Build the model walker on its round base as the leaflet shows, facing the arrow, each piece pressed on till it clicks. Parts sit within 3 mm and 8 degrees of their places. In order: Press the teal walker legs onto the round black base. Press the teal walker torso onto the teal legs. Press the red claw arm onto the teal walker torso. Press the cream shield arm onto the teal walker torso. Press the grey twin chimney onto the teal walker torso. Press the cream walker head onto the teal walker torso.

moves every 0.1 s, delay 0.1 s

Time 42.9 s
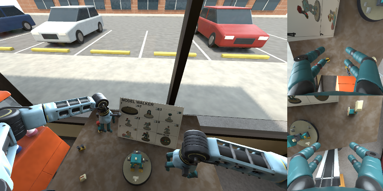C542 R539635286499600499596500471070t519457631i519543631m481543631r481457631e610582258 L443650349501600499499499400049t519533631i519467631m481467631r481533631e394569295 E511542

R534500502 L440526536501476501500
R521500501 L444524534501478500500
L450522531501480500500
L460518525501484501500
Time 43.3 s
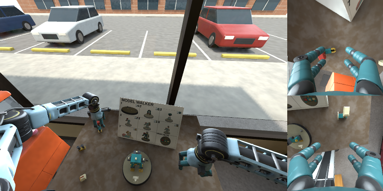C542 R551635287499600499596500471070t519457631i519543631m481543631r481457631e618576248 L423659361501600499526499403049t519533631i519467631m481467631r481533631e397572297 E511542

L469513518501487501500
L482508510
L491503504
hold
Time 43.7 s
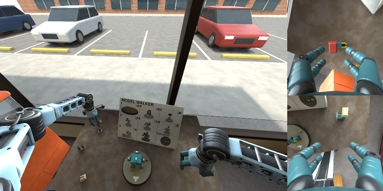C542 R552635287500600499596500471070t519457631i519543631m481543631r481457631e618576247 L412664368501600499541499409049t519533631i519467631m481467631r481533631e403576299 E511542

hold
hold
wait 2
L501499499
L502498499
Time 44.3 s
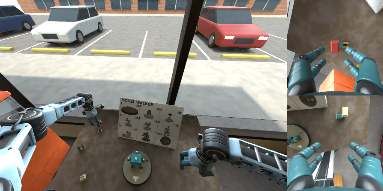C542 R552635287500600499596500471070t519457631i519543631m481543631r481457631e618576248 L411665369500600500542500409049t519533631i519467631m481467631r481533631e403576300 E511542

hold
hold
hold
L500509499501499500500
L499518498
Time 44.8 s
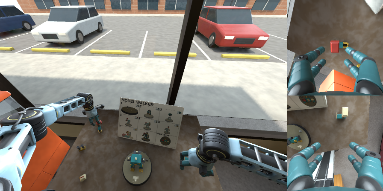C542 R552635287500600499596500471070t519457631i519543631m481543631r481457631e618576248 L411665369500600500542500409049t519533631i519467631m481467631r481533631e403576300 E511542

L499525498
L500524498
L500517499
hold
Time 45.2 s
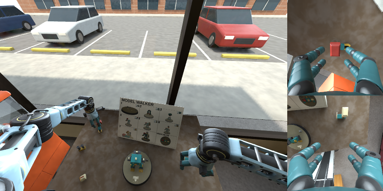C542 R552635287500600499596500471070t519457631i519543631m481543631r481457631e618576248 L411671369501600500543500410049t519533631i519467631m481467631r481533631e407580301 E511542

hold
hold
L501499498
hold
hold
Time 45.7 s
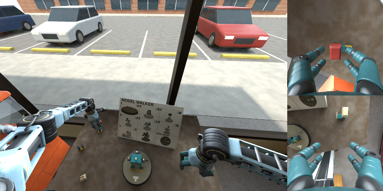C542 R552635287500600499596500471070t519457631i519543631m481543631r481457631e618576248 L411674369500600500543500410049t519533631i519467631m481467631r481533631e409581301 E511542

Lt500488500i500512500m500512500r500488500
hold
Lt500487500i500513500m500513500r500487500
Lt500487500i500513500m500513500r500487500
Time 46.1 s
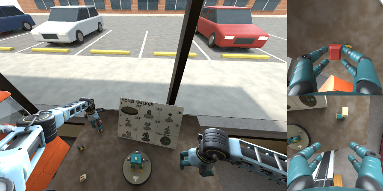C542 R552635287500600499596500471070t519457631i519543631m481543631r481457631e618576248 L411674369500600500543500410030t519523631i519477632m481477631r481523632e409581301 E511542

Lt500497499i500504499m500504499r500496499
Lt500492496i500514494m500512495r500488495
Lt500485493i500525488m500520490r500480490
Lt500481491i500529485m500523487r500477487
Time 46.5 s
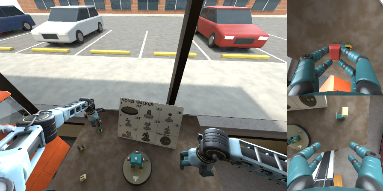C542 R552635287500600499596500471070t519457631i519543631m481543631r481457631e618576248 L411674369500600500543500410021t519518631i519481631m481489629r481512629e409581301 E511542

Lt500482492i500528486m500516491r500484491
Lt500480492i500530485m500515492r500485492
Lt500481492
hold
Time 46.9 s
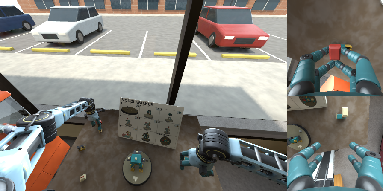C542 R552635287500600499596500471070t519457631i519543631m481543631r481457631e618576248 L411674369500600500543500410019t519517630i519482631m481495626r481505626e409581301 E511542

hold
L504487494500501500500
L509477488500503500500
L519471474500506501500
L531473460500509500500
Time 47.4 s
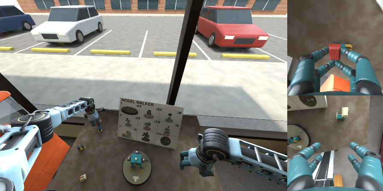C542 R552635287500600499596500471070t519457631i519543631m481543631r481457631e618576247 L412671368500600501542500409019t519517630i519482631m481495626r481505626e405579300 E511542

L540475448500511500500
L546477442499513500500
L549478440499514500500
L551478440499514500500e485487487
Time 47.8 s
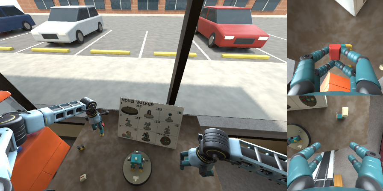C542 R552635287500600499596500471070t519457631i519543631m481543631r481457631e618576248 L423663354499600502531502405019t519517630i519482631m481495626r481505626e393572292 E511542

L551478440499514500500e490490491
L551478438499514500500e494491495
L551479437499514501500e497496498
L550479436499514501500
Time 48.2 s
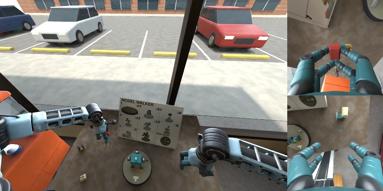C542 R552635287500600499596500471070t519457631i519543631m481543631r481457631e618576248 L439656334498600502515502401019t519517630i519482631m481495626r481505626e388568288 E511542

L551480436499514501500
L552481438499514500500
L552486447499511500500
L550491457499509500500
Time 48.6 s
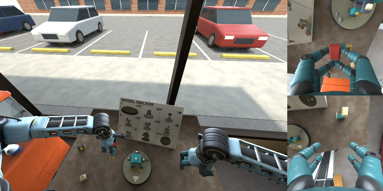C542 R552635287500600499596500471070t519457631i519543631m481543631r481457631e618576248 L456649314497600502499502400019t519517630i519482631m481495626r481505626e389569289 E511542

L545496472
L538500484499503500500
L525501493
hold
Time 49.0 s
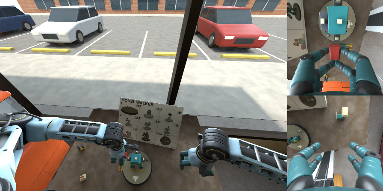C542 R552635287500600499596500471070t519457631i519543631m481543631r481457631e618576248 L471647303497600502491502400019t519517630i519482631m481495626r481505626e398574297 E511542

L504500498
R499499499
hold
hold
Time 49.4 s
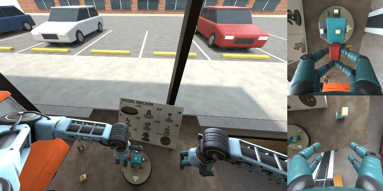C542 R552635287500600499596500471070t519457631i519543631m481543631r481457631e618576248 L474647302497600502491501400019t519517630i519482631m481495626r481505626e401576299 E511542

hold
hold
L499500499
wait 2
L499500499501500502500
L500501498501500505500
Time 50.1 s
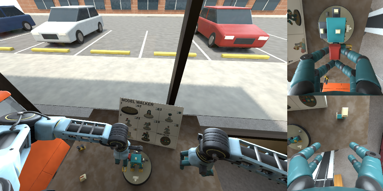C542 R552635287500600499596500471070t519457631i519543631m481543631r481457631e618576248 L474648302497600502491501400019t519517630i519482631m481495626r481505626e401576299 E511542

L500502497501500506500
L500503497
L499504498
L499505498
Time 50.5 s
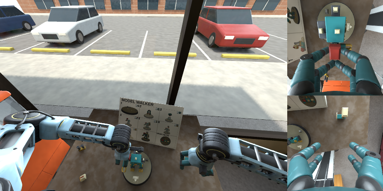C542 R552635287500600499596500471070t519457631i519543631m481543631r481457631e618576248 L474648302492600503491502400019t519517630i519482631m481495626r481505626e404577300 E511542

L499506499
L499506499
L499506499
L499506499
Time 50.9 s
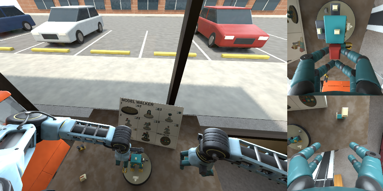C542 R552635287500600499596500471070t519457631i519543631m481543631r481457631e618576248 L474650302492600503491502400019t519517630i519482631m481495626r481505626e404577300 E511542

L499506499
L498507499
L498506499
hold
